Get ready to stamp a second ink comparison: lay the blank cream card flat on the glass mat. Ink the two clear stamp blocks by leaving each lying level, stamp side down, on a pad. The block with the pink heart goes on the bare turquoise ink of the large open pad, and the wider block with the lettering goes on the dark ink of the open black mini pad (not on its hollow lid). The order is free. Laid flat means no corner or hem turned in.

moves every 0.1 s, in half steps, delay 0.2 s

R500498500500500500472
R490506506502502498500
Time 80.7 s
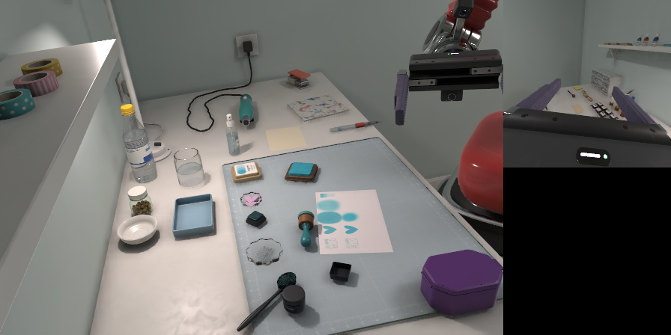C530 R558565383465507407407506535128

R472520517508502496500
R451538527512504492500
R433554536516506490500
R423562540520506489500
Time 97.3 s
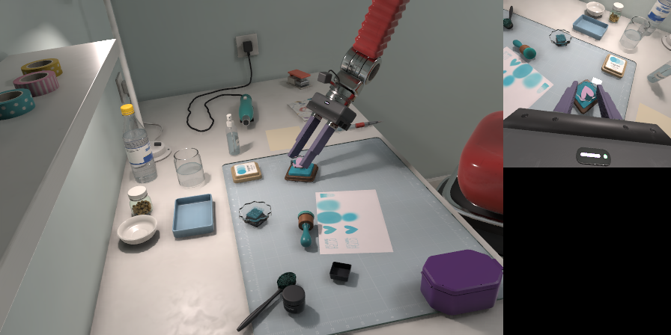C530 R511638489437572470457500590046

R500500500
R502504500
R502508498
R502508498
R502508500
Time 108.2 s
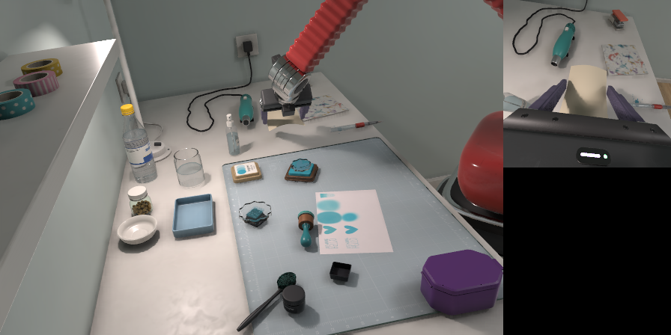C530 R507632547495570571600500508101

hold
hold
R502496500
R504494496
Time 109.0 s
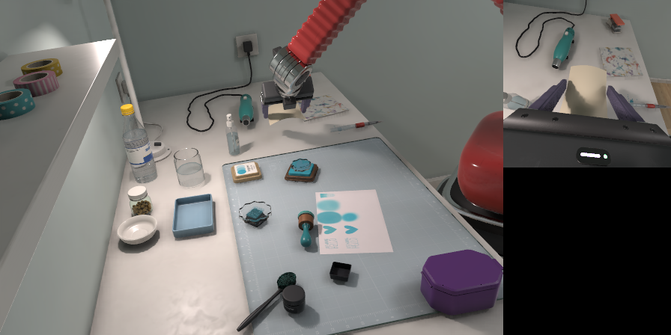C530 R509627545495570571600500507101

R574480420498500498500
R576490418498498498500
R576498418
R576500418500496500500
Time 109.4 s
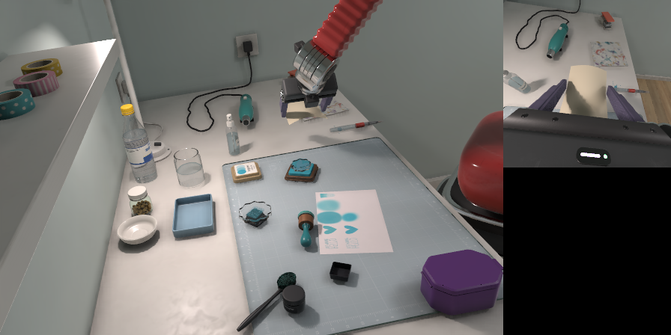C530 R523622530494570571600500508101

R572508422500494500500
R566516428500494498500
R550532445500496498500
R537544459
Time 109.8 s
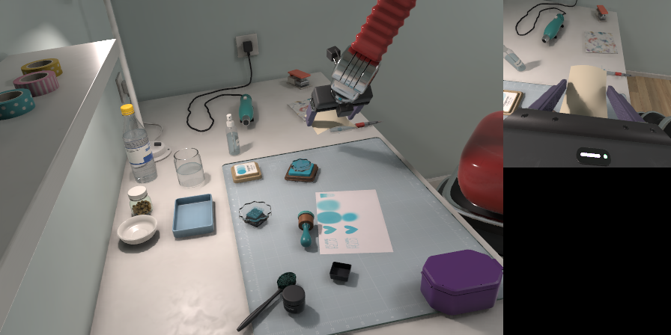C530 R538623513491570571599501512101

R525556473
R517560480
R514558486
R510550488
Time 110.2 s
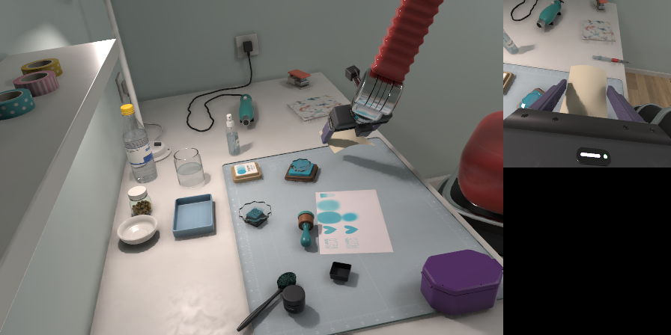C530 R545633505490569571599500514101

R506536494498500500500
R502524498498498500522
R502512500
hold
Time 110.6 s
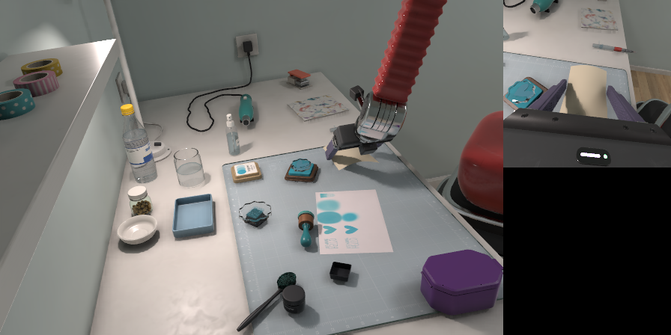C530 R547643503490570571599500514101

hold
hold
hold
hold
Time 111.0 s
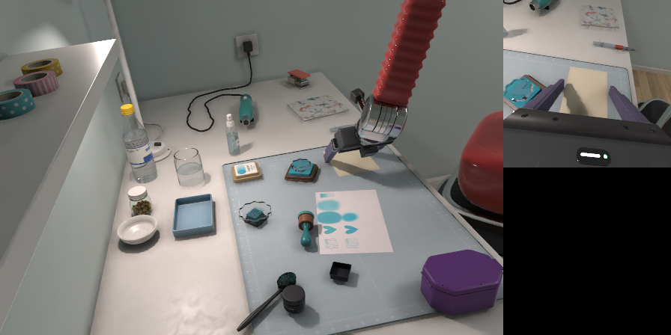C530 R547645503490570571599500514117

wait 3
R500476498
R500452498
R500430496
R502418490502500500500
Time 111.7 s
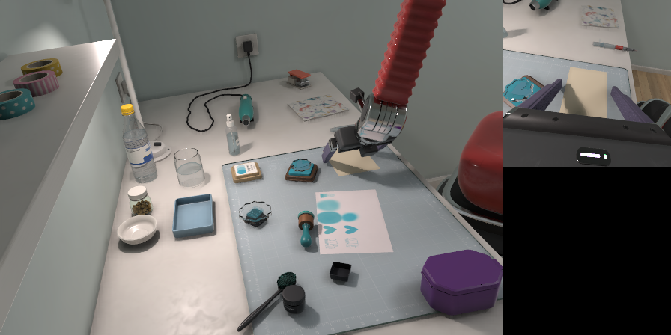C530 R547643503490570571599500514123

R504408482
R505408474
R505418472
R503432474500502500500
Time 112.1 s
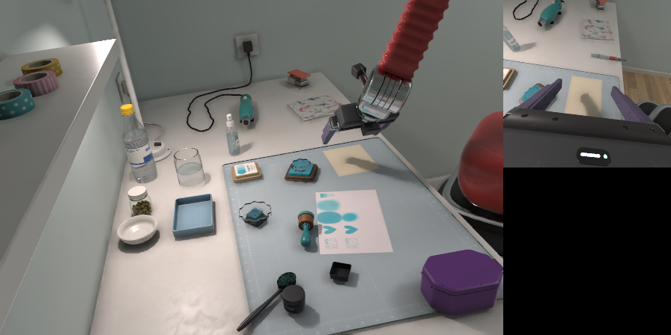C530 R547627501489570571599500515123

R503450480
R504466486
R502482492
R500492498
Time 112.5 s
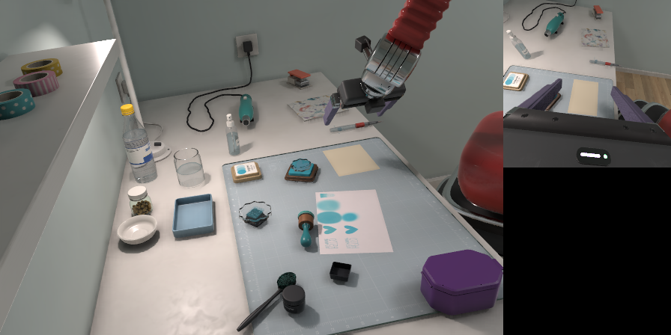C530 R548613496490570571599500514123

hold
hold
hold
hold
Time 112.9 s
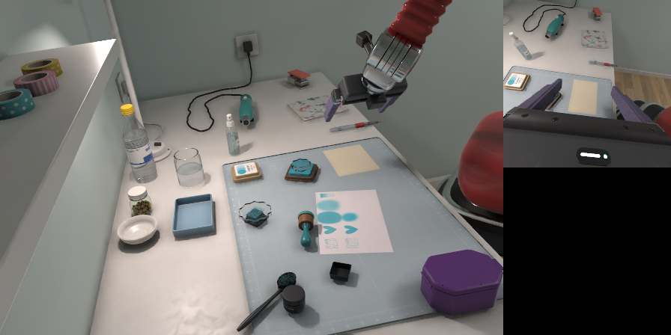C530 R548611495490570571599500514123

hold
hold
hold
hold
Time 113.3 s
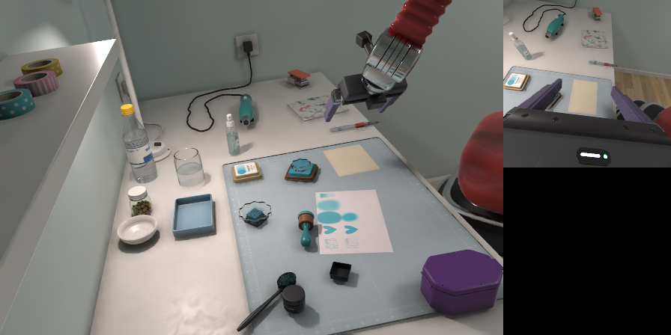C530 R548611495490570571599500514123

hold
hold
hold
hold
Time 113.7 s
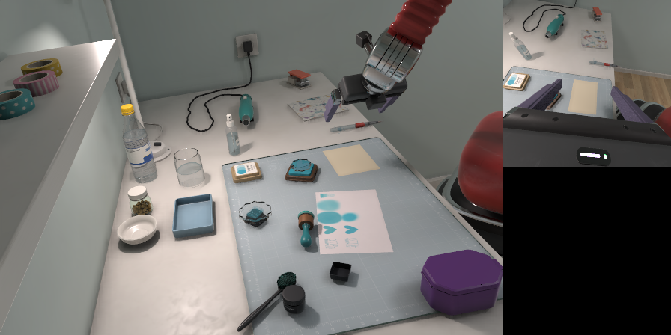C530 R548611495490570571599500514123

done
